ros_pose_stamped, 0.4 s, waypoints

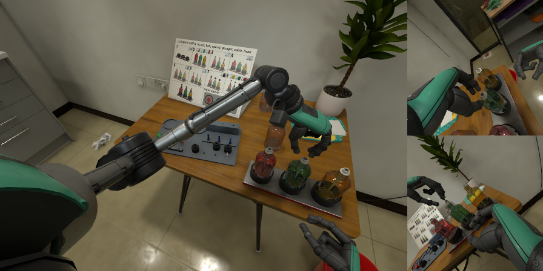R 376 -101 818, 53 84 -14, 84 -54 0, 15, tips 15 32 124, 23 61 125, 6 62 125, -10 40 66, -22 39 60. L 510 -42 930, 2 -9 -100, -20 97 -10, 18, tips 15 -30 124, 24 -64 125, 6 -64 126, -10 -40 65, -22 -40 58. Base. Head 27 39. Camera 128 38 1303, 61 35 -71, 45 -89 -5
right_pose: {position: {x: 0.3761, y: -0.1008, z: 0.8176}, orientation: {x: -0.662, y: -0.364, z: -0.574, w: 0.316}}
right_gripper: {position: 0.0148}
right_thumb: {thumb_x: 0.0149, thumb_y: 0.0319, thumb_z: 0.1241}
right_index: {index_x: 0.0234, index_y: 0.0613, index_z: 0.1252}
right_middle: {middle_x: 0.0063, middle_y: 0.0620, middle_z: 0.1255}
right_ring: {ring_x: -0.0101, ring_y: 0.0403, ring_z: 0.0662}
right_little: {little_x: -0.0217, little_y: 0.0390, little_z: 0.0598}
left_pose: {position: {x: 0.5096, y: -0.0416, z: 0.9296}, orientation: {x: -0.102, y: 0.994, z: -0.048, w: 0.005}}
left_gripper: {position: 0.0184}
left_thumb: {thumb_x: 0.0148, thumb_y: -0.0303, thumb_z: 0.1245}
left_index: {index_x: 0.0236, index_y: -0.0637, index_z: 0.1255}
left_middle: {middle_x: 0.0059, middle_y: -0.0637, middle_z: 0.1257}
left_ring: {ring_x: -0.0096, ring_y: -0.0401, ring_z: 0.0653}
left_little: {little_x: -0.0218, little_y: -0.0401, little_z: 0.0584}
base: {forward: 0.0000, left: 0.0000, turn_left: 0.000}
head: {pan: 0.470, tilt: 0.679}

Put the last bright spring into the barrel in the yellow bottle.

right_pose: {position: {x: 0.3758, y: -0.1004, z: 0.8177}, orientation: {x: -0.662, y: -0.364, z: -0.574, w: 0.315}}
right_gripper: {position: 0.0150}
right_thumb: {thumb_x: 0.0147, thumb_y: 0.0314, thumb_z: 0.1245}
right_index: {index_x: 0.0234, index_y: 0.0614, index_z: 0.1252}
right_middle: {middle_x: 0.0063, middle_y: 0.0622, middle_z: 0.1248}
right_ring: {ring_x: -0.0102, ring_y: 0.0410, ring_z: 0.0659}
right_little: {little_x: -0.0215, little_y: 0.0391, little_z: 0.0597}
left_pose: {position: {x: 0.5224, y: 0.0801, z: 0.9276}, orientation: {x: -0.100, y: 0.995, z: -0.028, w: 0.000}}
left_thumb: {thumb_x: 0.0148, thumb_y: -0.0302, thumb_z: 0.1245}
left_index: {index_x: 0.0236, index_y: -0.0636, index_z: 0.1255}
left_middle: {middle_x: 0.0059, middle_y: -0.0635, middle_z: 0.1257}
left_ring: {ring_x: -0.0096, ring_y: -0.0401, ring_z: 0.0656}
left_little: {little_x: -0.0208, little_y: -0.0391, little_z: 0.0595}
base: {forward: 0.0000, left: -0.0001, turn_left: 0.000}
